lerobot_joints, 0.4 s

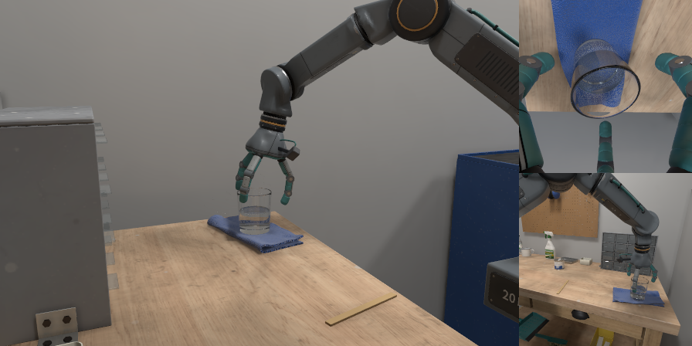R joints 54 44 75 -4 59 -62, 465 -492 97, 24 -5 -97, 94 -24 24, 118, tips 0 -68 147, 57 33 147, -57 33 147. Torso joints 521. Camera 805 414 339, -35 -91 -20, -93 36 -1
{"j1.pos": 54.1, "j2.pos": 43.8, "j3.pos": 75.5, "j4.pos": -4.0, "j5.pos": 59.3, "j6.pos": -62.5, "grip.pos": 83, "thumb_x.pos": 0.0, "thumb_y.pos": -67.7, "thumb_z.pos": 146.6, "index_x.pos": 57.5, "index_y.pos": 33.3, "index_z.pos": 146.6, "middle_x.pos": -57.3, "middle_y.pos": 33.2, "middle_z.pos": 146.8, "t1.pos": 520.7}

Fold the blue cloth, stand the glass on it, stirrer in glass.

{"j1.pos": 47.3, "j2.pos": 34.0, "j3.pos": 85.3, "j4.pos": -9.7, "j5.pos": 59.8, "j6.pos": -46.0, "grip.pos": 62, "thumb_x.pos": 0.0, "thumb_y.pos": -56.7, "thumb_z.pos": 146.8, "index_x.pos": 41.3, "index_y.pos": 23.5, "index_z.pos": 146.7, "middle_x.pos": -41.4, "middle_y.pos": 23.7, "middle_z.pos": 146.9, "t1.pos": 520.7}
